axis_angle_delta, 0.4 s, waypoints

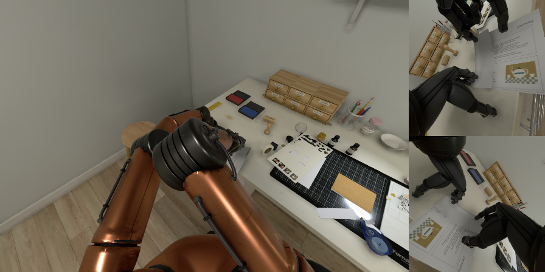R 524 -152 64, 7 -6 -100, 76 -64 9, 30, tips 13 10 104, 12 69 106, 5 36 62, -8 34 55. L 609 -95 13, -1 3 -100, -19 98 3, 74, tips 13 4 104, 18 -83 105, 4 -82 104, -10 -84 102. Camera 59 -1 671, 67 -1 -74, -2 -100 0

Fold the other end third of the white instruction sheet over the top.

right position: -0.3 0.2 -0.1; rotation: -0.44 -0.79 0.41 1.2; gripper: 3.0; thumb: 0.0 -0.1 0.0; index: 0.0 0.1 -0.1; middle: 0.0 0.0 -0.1; ring: 0.0 0.0 0.0
left position: 0.0 0.1 -0.4; rotation: 0.91 0.41 0.02 0.6; gripper: 7.6; thumb: 0.0 0.0 -0.1; index: -0.1 -0.1 0.0; middle: -0.1 -0.1 0.1; ring: 0.0 0.0 0.0
